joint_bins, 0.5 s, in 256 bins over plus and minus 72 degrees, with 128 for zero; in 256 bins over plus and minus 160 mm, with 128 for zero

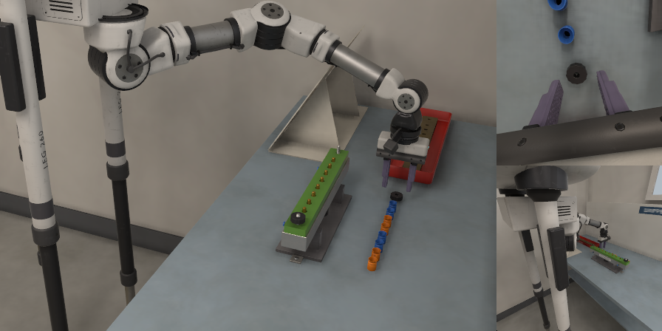R joints -53 98 116 67 72 70 -98, 827 247 44, 0 0 -100, -100 1 0, 46. Torso joints 686. Base. Camera 921 -1127 797, -29 83 -47, 94 34 3

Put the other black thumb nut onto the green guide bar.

129 125 129 126 129 126 128 106 128 128 128 128
